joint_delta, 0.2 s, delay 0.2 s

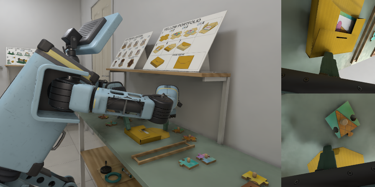R joints 112 25 -76 76 -103 95 -131, 613 -152 17, 1 0 -100, 0 -100 0, 0. L joints 114 16 -89 114 76 -56 99, 392 -113 42, 0 -59 -81, 0 -81 59, 0. Torso joints 305. Base. Camera -9 -869 355, 52 84 -15, 85 -53 3

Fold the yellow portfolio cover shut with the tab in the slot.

R500501500501502502500501 L496497493493495498500501 B500500500
